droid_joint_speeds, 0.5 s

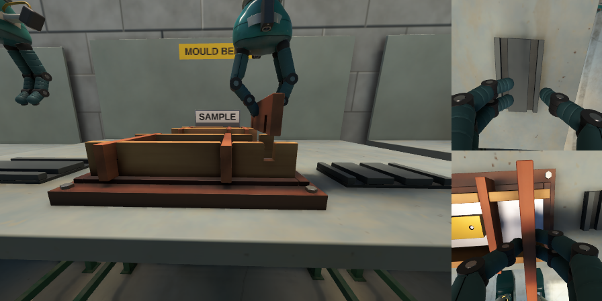R joints 124 50 -69 102 -75 100 -9, 458 -50 129, 0 -4 -100, 0 -100 4, 7, tips 0 -11 145, 12 14 146, -12 14 146. L joints 110 100 -65 103 -72 101 -148, 457 395 153, 0 0 -100, -100 0 0, 31, tips 0 25 145, 12 -24 147, -12 -24 147. Torso joints 382. Base. Camera 188 3 109, 98 3 -20, 3 -100 0

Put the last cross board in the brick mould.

[-0.05, -0.04, -0.05, 0.04, -0.07, -0.03, 0.05, 1.00, 0.000, 0.000, 0.000, 0.000, 0.000, 0.000, 0.000, 0.000, 0.000, 0.00, 0.00, 0.00, 0.00, 0.00, 0.00, 0.00, 0.75, 0.000, 0.000, 0.000, 0.000, 0.000, 0.000, 0.000, 0.000, 0.000, 0.000, 0.000, 0.000, 0.000]
